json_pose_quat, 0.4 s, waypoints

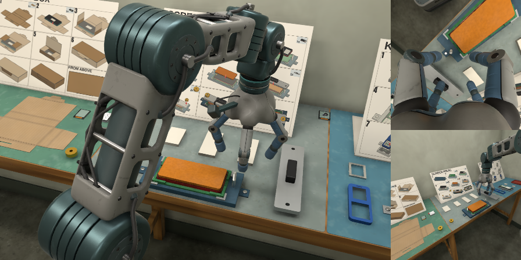R 637 -12 102, -1 0 -100, 93 38 -1, 89, tips 0 -55 157, 53 0 157, 0 53 157, -53 0 157. Camera 21 -275 647, 67 43 -60, 55 -83 2
{"arm": {"position": [0.637, -0.012, 0.102], "rotation": [0.003, -0.558, -0.830, 0.001], "gripper": 0.089, "thumb": [0.000, -0.055, 0.157], "index": [0.053, 0.000, 0.157], "middle": [0.000, 0.053, 0.157], "ring": [-0.053, 0.000, 0.157]}}

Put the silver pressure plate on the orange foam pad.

{"arm": {"position": [0.667, -0.051, 0.099], "rotation": [-0.002, -0.431, -0.902, -0.001], "gripper": 0.078, "thumb": [0.000, -0.048, 0.157], "index": [0.049, 0.000, 0.157], "middle": [0.000, 0.047, 0.157], "ring": [-0.049, 0.000, 0.157]}}
